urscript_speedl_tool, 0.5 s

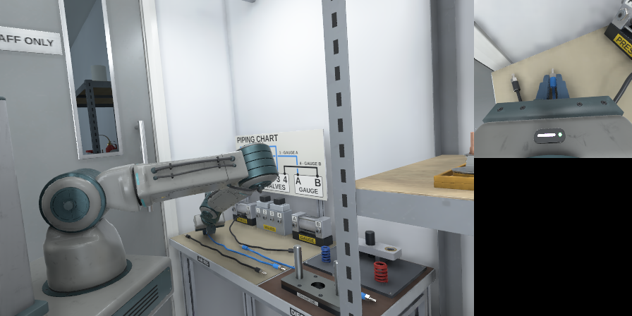R -152 374 1150, -21 63 75, 96 0 27, 13. Base. Camera 389, -1 8 100, 100 8 0

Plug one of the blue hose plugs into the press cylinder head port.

speedl(in_tool([0.111, 0.057, -0.016, -0.51, 0.03, 0.58]), a=5)
rq_move(254)
set_base([0.000, 0.000, 0.002])
